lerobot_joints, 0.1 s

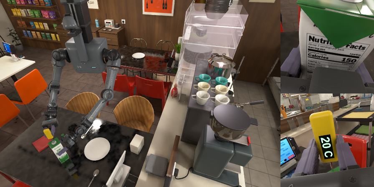R joints 15 21 -28 93 -1 -6 -155, 664 -108 316, 90 43 1, 43 -90 1, 33. L joints 36 -4 -55 39 3 8 30, 676 -112 129, 75 -61 -26, -63 -78 0, 72. Torso joints 515. Base. Camera 1261 613 1212, -77 -10 -63, -10 99 -3
{"right_j1.pos": 14.9, "right_j2.pos": 21.2, "right_j3.pos": -28.4, "right_j4.pos": 93.1, "right_j5.pos": -0.6, "right_j6.pos": -6.1, "right_j7.pos": -154.8, "right_grip.pos": 35, "left_j1.pos": 36.2, "left_j2.pos": -3.7, "left_j3.pos": -55.2, "left_j4.pos": 38.9, "left_j5.pos": 2.9, "left_j6.pos": 7.5, "left_j7.pos": 29.7, "left_grip.pos": 76, "t1.pos": 514.5, "forward.pos": 0.0, "left.pos": 0.0, "turn_left.pos": 0.0}

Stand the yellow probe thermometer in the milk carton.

{"right_j1.pos": 14.8, "right_j2.pos": 21.0, "right_j3.pos": -28.6, "right_j4.pos": 92.2, "right_j5.pos": -0.3, "right_j6.pos": -5.3, "right_j7.pos": -155.1, "right_grip.pos": 29, "left_j1.pos": 36.2, "left_j2.pos": -3.8, "left_j3.pos": -55.2, "left_j4.pos": 38.9, "left_j5.pos": 2.9, "left_j6.pos": 7.5, "left_j7.pos": 29.7, "left_grip.pos": 71, "t1.pos": 514.6, "forward.pos": 0.0, "left.pos": 0.0, "turn_left.pos": 0.0}
